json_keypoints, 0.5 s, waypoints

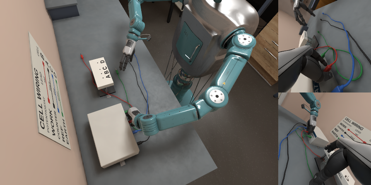R 526 -12 1004, 24 24 -94, 66 67 34, 96, tips 15 -12 123, 21 106 124, 4 106 125. L 619 296 926, 26 0 -97, -1 100 0, 12, tips 15 -27 125, 15 -66 125, 7 -43 72. Base. Camera 726 552 1711, -24 -44 -87, -92 38 6
{"right": {"points": [497.0, -40.5, 1116.2, 487.8, -50.1, 983.6, 564.7, 27.1, 1023.5], "thumb": [15.0, -11.9, 123.1], "index": [21.2, 105.6, 124.2], "middle": [4.1, 106.2, 125.3]}, "left": {"points": [587.9, 296.1, 1042.0, 618.8, 312.6, 926.1, 619.3, 280.3, 926.1], "thumb": [15.0, -27.1, 124.5], "index": [15.5, -66.2, 125.1], "middle": [6.7, -42.6, 71.8]}, "base": [0.0, 0.0, 0.000]}

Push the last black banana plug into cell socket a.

{"right": {"points": [497.0, -40.5, 1115.9, 487.8, -50.0, 983.3, 564.7, 27.1, 1023.1]}, "left": {"points": [584.9, 295.5, 1055.5, 615.8, 312.4, 939.6, 616.4, 279.6, 939.6], "thumb": [14.7, -27.2, 124.7], "index": [15.3, -66.1, 125.0], "middle": [6.5, -43.8, 74.4]}}
